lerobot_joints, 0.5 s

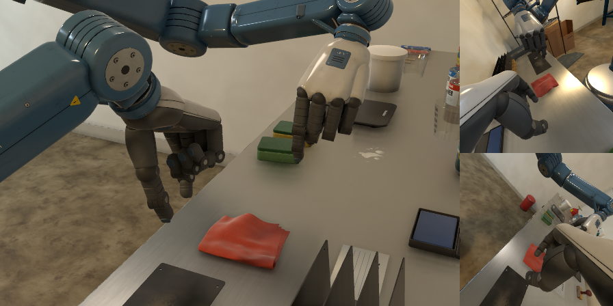R joints 57 24 -57 104 75 -78 -32, 655 63 130, 14 0 -99, -10 99 -1, 27, tips 21 32 176, 21 101 178, 9 61 105, -14 57 94, -30 56 85. L joints 56 40 -37 71 94 -100 -63, 762 347 121, -15 -2 -99, -3 100 -2, 34, tips 21 -28 177, 21 -106 179, 9 -62 106, -14 -57 94, -30 -55 85. Torso joints 460. Camera 1021 -496 530, -40 80 -44, 90 44 -1
{"right_j1.pos": 57.3, "right_j2.pos": 23.8, "right_j3.pos": -56.6, "right_j4.pos": 104.0, "right_j5.pos": 74.8, "right_j6.pos": -77.6, "right_j7.pos": -31.8, "right_grip.pos": 20, "right_thumb_x.pos": 21.4, "right_thumb_y.pos": 32.5, "right_thumb_z.pos": 176.3, "right_index_x.pos": 21.4, "right_index_y.pos": 101.1, "right_index_z.pos": 177.9, "right_middle_x.pos": 9.0, "right_middle_y.pos": 61.4, "right_middle_z.pos": 105.0, "right_ring_x.pos": -13.8, "right_ring_y.pos": 57.0, "right_ring_z.pos": 93.8, "right_little_x.pos": -30.2, "right_little_y.pos": 55.8, "right_little_z.pos": 84.7, "left_j1.pos": 55.7, "left_j2.pos": 40.4, "left_j3.pos": -36.6, "left_j4.pos": 70.6, "left_j5.pos": 94.3, "left_j6.pos": -100.0, "left_j7.pos": -63.2, "left_grip.pos": 25, "left_thumb_x.pos": 21.4, "left_thumb_y.pos": -28.0, "left_thumb_z.pos": 177.1, "left_index_x.pos": 21.1, "left_index_y.pos": -105.5, "left_index_z.pos": 178.6, "left_middle_x.pos": 8.9, "left_middle_y.pos": -61.9, "left_middle_z.pos": 105.5, "left_ring_x.pos": -14.0, "left_ring_y.pos": -56.7, "left_ring_z.pos": 93.8, "left_little_x.pos": -30.0, "left_little_y.pos": -55.3, "left_little_z.pos": 84.8, "t1.pos": 459.8}

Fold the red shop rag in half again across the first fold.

{"right_j1.pos": 56.5, "right_j2.pos": 19.9, "right_j3.pos": -57.7, "right_j4.pos": 104.5, "right_j5.pos": 58.3, "right_j6.pos": -75.7, "right_j7.pos": -6.7, "right_grip.pos": 11, "right_thumb_x.pos": 21.5, "right_thumb_y.pos": 40.0, "right_thumb_z.pos": 176.6, "right_index_x.pos": 21.8, "right_index_y.pos": 91.6, "right_index_z.pos": 178.3, "right_middle_x.pos": 9.1, "right_middle_y.pos": 61.4, "right_middle_z.pos": 106.0, "right_ring_x.pos": -14.3, "right_ring_y.pos": 57.1, "right_ring_z.pos": 94.0, "right_little_x.pos": -30.3, "right_little_y.pos": 55.3, "right_little_z.pos": 84.9, "left_j1.pos": 55.0, "left_j2.pos": 42.9, "left_j3.pos": -37.3, "left_j4.pos": 68.5, "left_j5.pos": 95.5, "left_j6.pos": -99.9, "left_j7.pos": -67.2, "left_grip.pos": 25, "left_thumb_x.pos": 21.3, "left_thumb_y.pos": -28.2, "left_thumb_z.pos": 177.1, "left_index_x.pos": 20.9, "left_index_y.pos": -104.8, "left_index_z.pos": 178.6, "left_middle_x.pos": 8.7, "left_middle_y.pos": -62.3, "left_middle_z.pos": 105.3, "left_ring_x.pos": -14.1, "left_ring_y.pos": -56.7, "left_ring_z.pos": 94.0, "left_little_x.pos": -30.3, "left_little_y.pos": -55.6, "left_little_z.pos": 84.7, "t1.pos": 459.4}
